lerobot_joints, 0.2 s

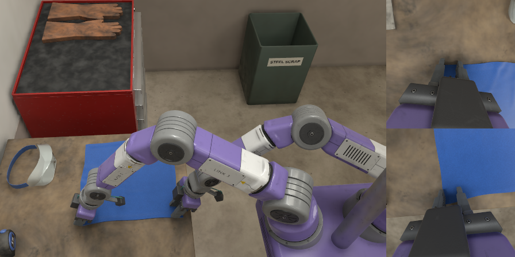R joints -62 85 19 71 -39 26 7, 158 441 919, -2 41 -91, 100 5 0, 30. L joints 66 38 -16 88 12 11 -4, 153 739 919, 6 40 -91, 99 -13 0, 30. Torso joints 318. Camera -391 485 1974, 64 -10 -76, -10 -99 5
{"right_j1.pos": -62.5, "right_j2.pos": 85.0, "right_j3.pos": 18.8, "right_j4.pos": 71.3, "right_j5.pos": -39.1, "right_j6.pos": 25.8, "right_j7.pos": 7.0, "right_grip.pos": 32, "left_j1.pos": 66.0, "left_j2.pos": 37.9, "left_j3.pos": -15.9, "left_j4.pos": 88.3, "left_j5.pos": 12.0, "left_j6.pos": 11.5, "left_j7.pos": -3.6, "left_grip.pos": 32, "t1.pos": 318.4}

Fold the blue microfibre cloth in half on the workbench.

{"right_j1.pos": -62.5, "right_j2.pos": 85.8, "right_j3.pos": 19.0, "right_j4.pos": 70.4, "right_j5.pos": -39.0, "right_j6.pos": 26.5, "right_j7.pos": 6.6, "right_grip.pos": 24, "left_j1.pos": 65.2, "left_j2.pos": 38.6, "left_j3.pos": -16.8, "left_j4.pos": 88.0, "left_j5.pos": 11.8, "left_j6.pos": 11.3, "left_j7.pos": -3.2, "left_grip.pos": 23, "t1.pos": 318.1}
